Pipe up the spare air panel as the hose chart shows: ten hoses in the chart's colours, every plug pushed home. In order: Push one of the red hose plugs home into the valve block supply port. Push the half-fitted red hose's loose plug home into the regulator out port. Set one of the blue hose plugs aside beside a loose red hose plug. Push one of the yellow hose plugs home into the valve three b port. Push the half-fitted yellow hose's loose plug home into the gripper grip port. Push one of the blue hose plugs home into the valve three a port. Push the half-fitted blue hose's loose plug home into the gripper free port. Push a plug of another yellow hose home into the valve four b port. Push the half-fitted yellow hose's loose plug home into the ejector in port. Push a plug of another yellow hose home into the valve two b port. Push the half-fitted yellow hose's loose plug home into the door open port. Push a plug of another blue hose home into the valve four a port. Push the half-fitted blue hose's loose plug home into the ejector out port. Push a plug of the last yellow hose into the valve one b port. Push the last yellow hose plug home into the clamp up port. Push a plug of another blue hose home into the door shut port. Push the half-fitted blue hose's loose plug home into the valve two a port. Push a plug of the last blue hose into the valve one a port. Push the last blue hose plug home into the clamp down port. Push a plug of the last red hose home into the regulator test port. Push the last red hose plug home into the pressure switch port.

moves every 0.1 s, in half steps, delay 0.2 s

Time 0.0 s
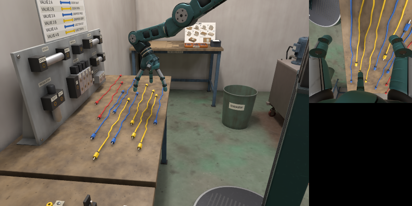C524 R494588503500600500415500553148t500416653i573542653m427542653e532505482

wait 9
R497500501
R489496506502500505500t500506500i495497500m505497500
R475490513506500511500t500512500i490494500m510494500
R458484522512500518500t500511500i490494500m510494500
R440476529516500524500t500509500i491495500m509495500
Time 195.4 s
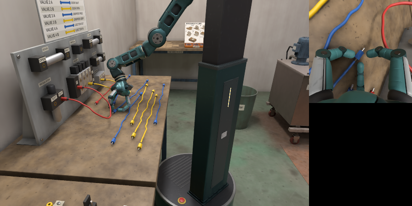C524 R447616491472575440406467502032t500476636i521512636m479512636e503533531

hold
Rt500505500i496498500m504498500
hold
Ri496498500m504497500
Rt500503500i496498500m504498500
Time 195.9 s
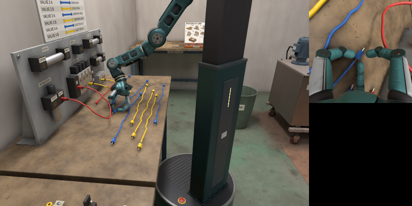C524 R447616491473575440406467502028t500478636i520511636m481511636e502533531

Rt500503500i496498500m504498500
Ri496498500m504498500
Rt500503500i496497500m504498500
Rt500501500i496498500m500500501
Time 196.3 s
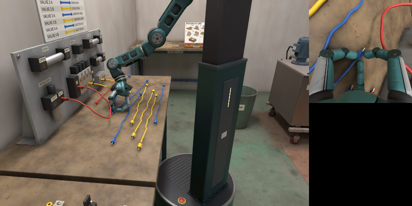C524 R447616491472575440406467502018t500483636i515509636m485508636e502533531

Rt500499500i496497500m499500500
Ri496497500
Ri496497500
Ri496497500
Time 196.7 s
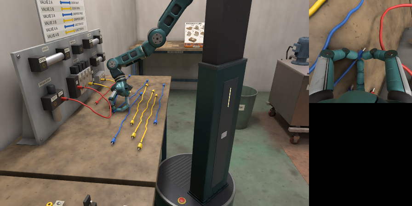C524 R447616491472575440406467502014t500483636i511506637m486508637e503533531

Ri495497500
Rt500502499i498499498m502499499
R502504501t500504498i496498496m505497497
Ri496498496
Rt500504498i495497497m505497497
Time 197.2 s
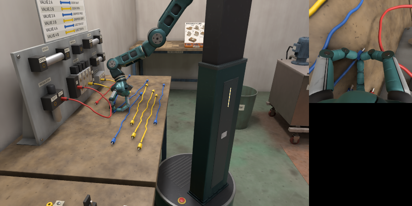C524 R447616491472575440406466502012t500482636i508504637m486508636e503533531

Rt500505498i496498498m506497497
Rt500506497i496498498m507496496
Ri495497497m508496495
R502498501t500507496i495497497m509495494
R502490501
R500480500t500508495i495497497m510494493
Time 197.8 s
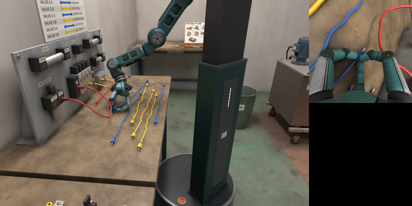C524 R447616491472575440406466502009t500483637i505503633m487508637e502533531

R502472501t500507496i497498499m508495494
R502470501
R500472500m509495494
R498480499t500508495i498499501m510494493
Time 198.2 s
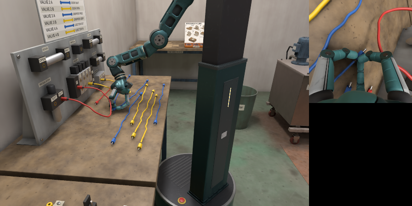C524 R447612491472575440406467502006t500483637i501501631m487508637e506535531

Rt500509494i498499500m511494492
Rt500510494i497498500m512493491
hold
hold
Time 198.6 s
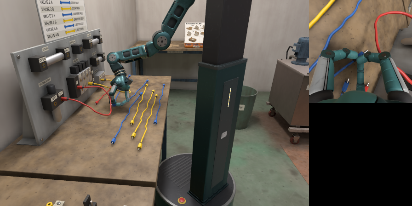C524 R447608491472575440406467502005t500484637i498499629m487508638e508536531

Rt500510493m513493491
R503500499498496499500
R508502497498492499500
R514508497500486500500
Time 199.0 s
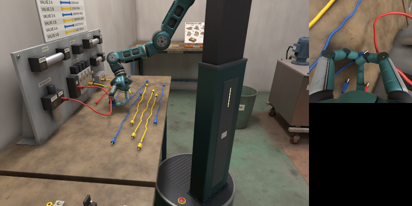C524 R447608491472575440406467502007t500485638i496498628m487508638e508536531

R522518494498480499500
R520524493498482499500
R510526496500490500500
R505522498500496500500t500508495i502501503m510494493
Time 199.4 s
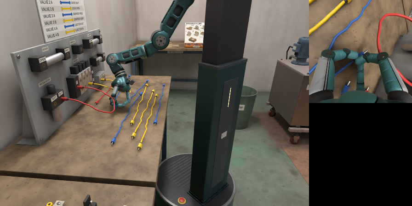C524 R450610490479574436406467492007t500485638i496498628m487507638e506535531

R503516499500498500500
R502508501
hold
hold
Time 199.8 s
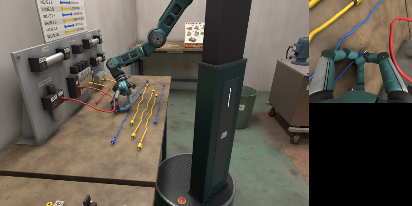C524 R452615490482574435407467488007t500485638i496498629m487507638e503533530

hold
Rt500504497i501500501m505497496
Rt500500499i499500500m501500500
Rt500499500i501501500m499501500
Rt500498500i502501500m498501500
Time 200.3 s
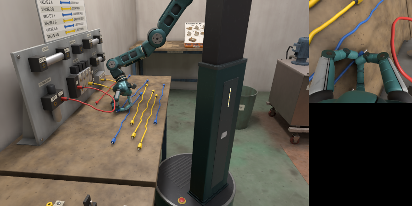C524 R452615490482574435407467488007t500485638i496498629m487507639e502533530

Rt500498500i503502500m498501499
Rt500497500i503502501m497502500
Rt500493499i513508504m494504499
Rt500491499i520511506m492505499
